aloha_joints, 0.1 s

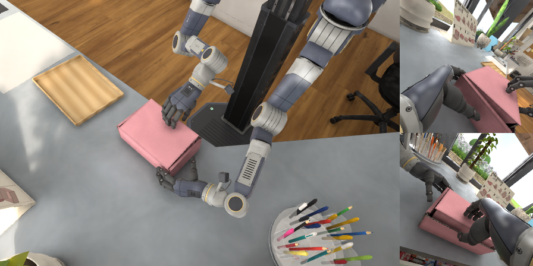R joints 20 19 -73 112 -26 -84 52, 456 -15 851, 30 0 -95, 95 -1 30, 45, tips 15 17 125, 21 77 126, 4 76 125, -13 77 122, -28 79 109. L joints 4 43 22 34 58 -91 -28, 564 79 803, -42 -84 -34, -89 45 0, 96, tips 15 13 123, 21 -106 124, 4 -106 125, -12 -107 122, -28 -104 102. Torso joints 532. Base. Camera 808 282 1554, -45 -26 -86, -65 75 11
[0.074, 0.742, 0.389, 0.601, 1.017, -1.581, -0.488, 1.00, 0.015, 0.013, 0.123, 0.021, -0.106, 0.124, 0.004, -0.106, 0.125, -0.012, -0.107, 0.122, -0.028, -0.104, 0.102, 0.356, 0.330, -1.269, 1.946, -0.453, -1.466, 0.916, 0.46, 0.015, 0.017, 0.125, 0.021, 0.077, 0.126, 0.004, 0.076, 0.125, -0.013, 0.077, 0.122, -0.028, 0.079, 0.109, 0.532, 0.000, 0.000, 0.000]

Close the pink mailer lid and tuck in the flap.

[0.075, 0.743, 0.389, 0.601, 1.017, -1.581, -0.488, 1.00, 0.015, 0.012, 0.123, 0.021, -0.106, 0.124, 0.004, -0.106, 0.125, -0.012, -0.107, 0.122, -0.029, -0.105, 0.103, 0.374, 0.307, -1.282, 1.937, -0.468, -1.443, 0.916, 0.45, 0.015, 0.017, 0.125, 0.021, 0.077, 0.125, 0.004, 0.073, 0.125, -0.013, 0.077, 0.122, -0.028, 0.079, 0.109, 0.532, 0.000, 0.000, 0.000]
